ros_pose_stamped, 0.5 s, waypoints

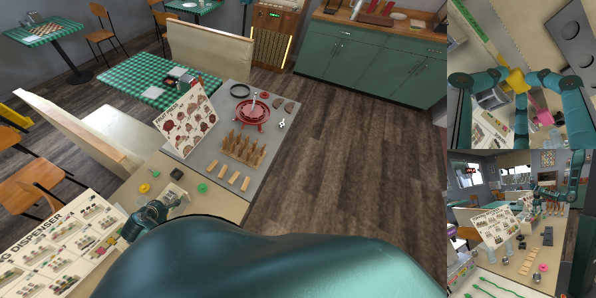R 348 137 150, -4 5 -100, -90 44 5, 31, tips 0 -29 152, 12 7 148, -24 14 152. Base. Head -25 55. Camera 94 -31 923, 52 -24 -82, -42 -91 0
pose: {position: {x: 0.3480, y: 0.1366, z: 0.1498}, orientation: {x: 0.529, y: -0.848, z: -0.030, w: 0.004}}
gripper: {position: 0.0308}
thumb: {thumb_x: 0.0000, thumb_y: -0.0288, thumb_z: 0.1521}
index: {index_x: 0.0125, index_y: 0.0072, index_z: 0.1479}
middle: {middle_x: -0.0242, middle_y: 0.0140, middle_z: 0.1519}
base: {forward: 0.0000, left: 0.0000, turn_left: 0.000}
head: {pan: -0.438, tilt: 0.959}

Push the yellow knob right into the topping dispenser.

pose: {position: {x: 0.3486, y: 0.1370, z: 0.1501}, orientation: {x: 0.528, y: -0.848, z: -0.029, w: 0.002}}
gripper: {position: 0.0161}
thumb: {thumb_x: 0.0000, thumb_y: -0.0189, thumb_z: 0.1484}
index: {index_x: 0.0106, index_y: 0.0066, index_z: 0.1475}
middle: {middle_x: -0.0111, middle_y: 0.0059, middle_z: 0.1467}
base: {forward: 0.0001, left: 0.0000, turn_left: 0.000}
